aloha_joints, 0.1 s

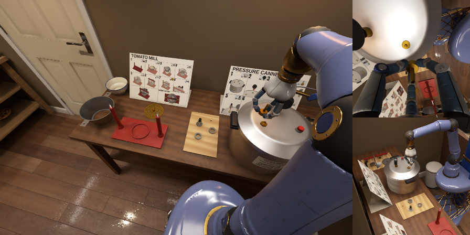R joints 11 7 0 96 0 78 -142, 451 -79 317, -1 0 -100, -65 76 1, 22, tips 0 -16 146, 17 10 146, -17 11 146. Torso joints 476. Base. Camera 15 168 734, 62 14 -78, 22 -98 0
[0.195, 0.123, -0.008, 1.674, 0.004, 1.354, -2.485, 0.15, 0.000, -0.016, 0.146, 0.017, 0.010, 0.146, -0.017, 0.011, 0.146, 0.476, 0.000, 0.000, 0.000]

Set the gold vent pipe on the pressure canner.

[0.234, 0.143, -0.016, 1.685, 0.007, 1.317, -2.690, 0.05, 0.000, -0.007, 0.142, 0.006, 0.004, 0.140, -0.004, 0.004, 0.140, 0.476, 0.000, 0.000, 0.000]
